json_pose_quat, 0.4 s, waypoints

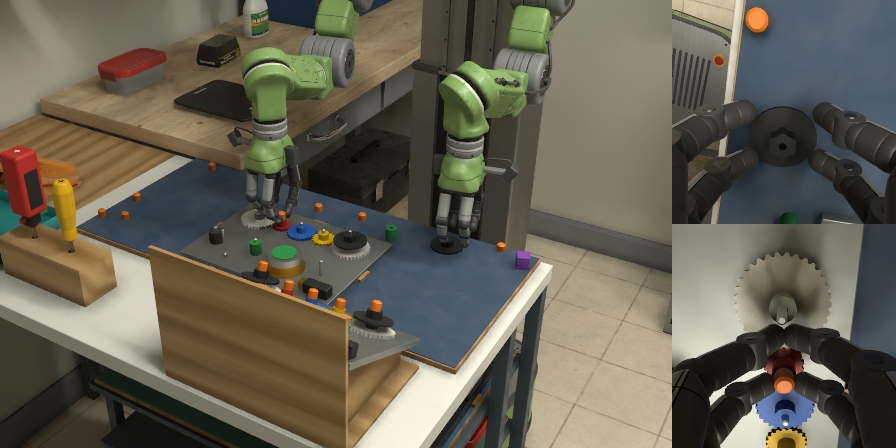R 511 -37 52, 0 0 -100, -99 -12 0, 0, tips 19 -6 147, 18 7 147, -18 13 147, -18 -13 147. L 363 254 48, 0 0 -100, 95 31 0, 36, tips 18 26 146, 18 -26 146, -18 -26 146, -18 26 146. Base. Camera 1470 883 793, -67 -54 -50, -63 78 -1
{"right": {"position": [0.511, -0.037, 0.052], "rotation": [0.001, 0.748, -0.664, -0.001], "gripper": 0.000, "thumb": [0.019, -0.006, 0.147], "index": [0.018, 0.007, 0.147], "middle": [-0.018, 0.013, 0.147], "ring": [-0.018, -0.013, 0.147]}, "left": {"position": [0.363, 0.254, 0.048], "rotation": [0.001, -0.588, -0.809, 0.001], "gripper": 0.036, "thumb": [0.018, 0.026, 0.146], "index": [0.018, -0.026, 0.146], "middle": [-0.018, -0.026, 0.146], "ring": [-0.018, 0.026, 0.146]}, "base": [0.000, 0.000, 0.000]}

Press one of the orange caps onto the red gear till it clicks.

{"right": {"thumb": [0.019, 0.019, 0.130], "index": [0.018, -0.028, 0.122], "middle": [-0.018, -0.023, 0.124], "ring": [-0.018, 0.023, 0.124]}, "left": {"gripper": 0.035, "thumb": [0.018, 0.025, 0.146], "ring": [-0.018, 0.025, 0.147]}}
